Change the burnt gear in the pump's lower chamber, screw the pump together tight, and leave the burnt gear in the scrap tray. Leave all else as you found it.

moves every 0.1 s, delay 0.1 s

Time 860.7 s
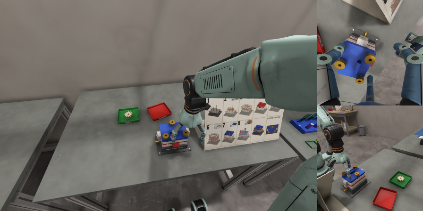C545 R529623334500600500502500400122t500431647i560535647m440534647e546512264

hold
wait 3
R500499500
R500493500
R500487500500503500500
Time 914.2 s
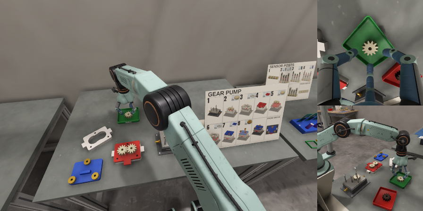C545 R454640383500600500590500544053t500459647i536521647m482510647e504563314

R501516499501503500500
R500518500
R500516499500501500500
R501512500
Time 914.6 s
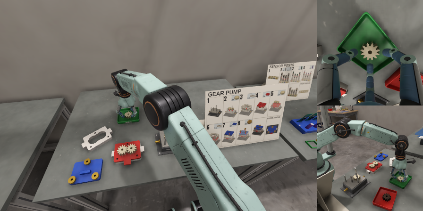C545 R455648382500600501591500540053t500459647i536521647m482510647e505564314

R501507500
hold
hold
hold
hold
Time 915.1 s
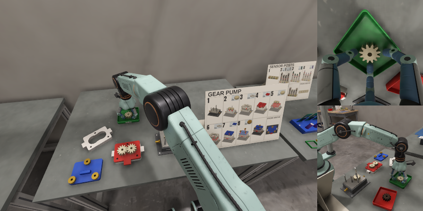C545 R455650382500600500592500540053t500459647i536521647m482510647e504565314

Rt500505500i496497500m505498500
hold
Rt500505500i496497500m505497500
Rt500506500i495497500m505497500
Rt500506500i495497500m505497500
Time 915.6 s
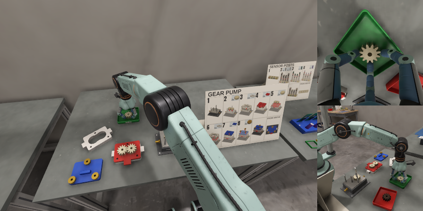C545 R455650382500600500592500540043t500464647i532518647m486508647e504565314

Rt500506500i495497500m505497500
Rt500506500i495497500m505497500
Rt500503499i497498499m503498498
Rt500507498i492495497m508495495
Rt500511496i486492495m512492492
